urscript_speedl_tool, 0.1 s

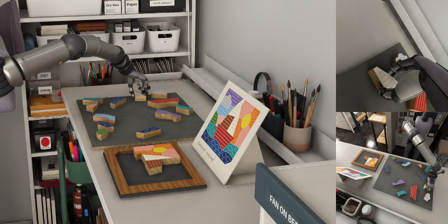R -120 645 2126, 0 100 0, 90 0 44, 27, tips 13 19 104, 20 58 105, 5 60 105, -9 34 54. Base. Camera 675, 0 32 95, 100 0 0

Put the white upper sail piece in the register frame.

speedl(in_tool([0.002, 0.000, -0.030, 0.00, 0.00, 0.00]), a=5)
rq_move(217)
set_thumb([0.000, 0.000, 0.000])
set_index([0.000, 0.000, 0.000])
set_middle([0.000, 0.000, 0.000])
set_ring([0.000, 0.001, -0.012])
set_base([0.000, 0.000, 0.00])
